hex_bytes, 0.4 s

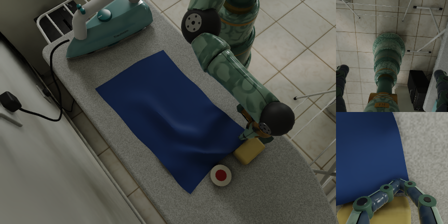R 202 641 180, -8 99 10, 77 0 63, 0, tips 0 4 95, 0 6 98. L 468 299 416, 0 100 0, -77 0 -63, 83, tips 0 50 96, 0 -49 97. Camera 1533, 1 94 35, 100 -1 0

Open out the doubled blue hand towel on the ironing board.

9747D75C780D7E07FF39A80049F8D0800BB393E804803801800800800000800800800800800800
